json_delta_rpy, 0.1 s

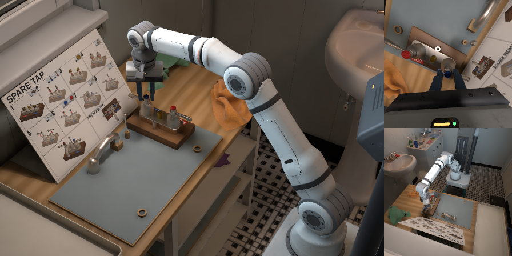R 704 -92 130, 0 0 -100, 83 56 0, 26. Base. Camera -123 968 1215, 39 -63 -67, -84 -54 1

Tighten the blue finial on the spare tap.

{"arm": {"position": {"x": 0.0, "y": -0.5, "z": 0.2}, "rotation": {"roll": -0.1, "pitch": -0.2, "yaw": 0.1}, "grip": 0.10}}
